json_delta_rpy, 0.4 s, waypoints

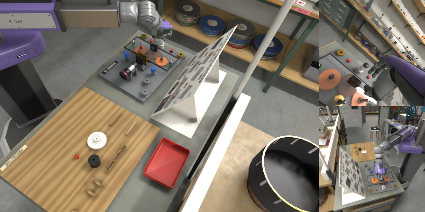R 368 662 116, 7 3 -100, -34 94 0, 30, tips 15 23 122, 24 69 123, 6 67 123, -9 31 78, -18 32 70. Base. Camera 1033 111 842, -42 37 -83, 59 80 6

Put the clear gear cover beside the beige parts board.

{"arm": {"position": {"x": -16.3, "y": -15.4, "z": -10.0}, "rotation": {"roll": -0.2, "pitch": -0.6, "yaw": -0.9}, "grip": 0.26, "thumb": {"thumb_x": 0.1, "thumb_y": 2.1, "thumb_z": -0.1}, "index": {"index_x": -0.2, "index_y": -0.3, "index_z": 0.0}, "middle": {"middle_x": 0.7, "middle_y": 1.0, "middle_z": 0.1}, "ring": {"ring_x": 0.0, "ring_y": -0.6, "ring_z": -0.5}, "little": {"little_x": 0.2, "little_y": 0.2, "little_z": 0.5}}, "base": {"forward": 0.2, "left": 0.2, "turn_left": 0.0}}
